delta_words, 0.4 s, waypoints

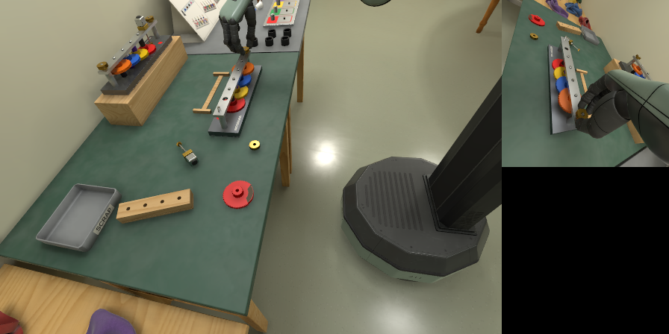R -80 393 804, 0 100 0, -75 0 -66, 19, tips 19 36 149, 31 75 150, 8 73 150, -13 49 74. Base. Camera 1310, -12 78 61, 99 15 0

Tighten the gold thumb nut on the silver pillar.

R down 1 near 1 cw 36 close 14t502513497i499494499m500493498r500501495 B500500500
